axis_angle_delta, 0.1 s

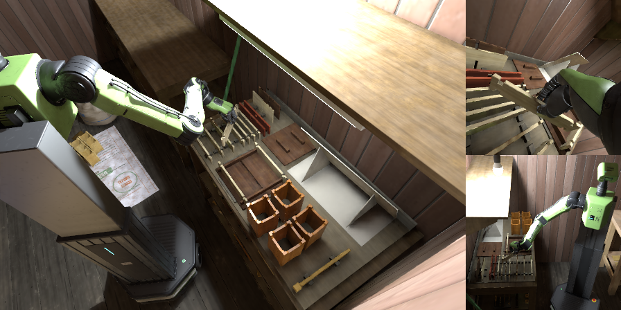R 303 -557 159, -11 -17 -98, -38 -90 20, 5, tips 15 36 125, 25 56 126, 7 57 125, -10 38 59. Base. Camera -575 -558 1054, 60 0 -80, -9 -99 -8

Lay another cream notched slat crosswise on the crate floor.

position: 0.0 0.0 0.0; rotation: 0.83 -0.56 0.08 0.2; gripper: 0.0; thumb: 0.1 0.8 -0.2; index: -0.1 -0.4 -0.1; middle: 0.0 -0.4 -0.2; ring: 0.0 0.1 0.1
base: 2.2 -0.1 -6.8
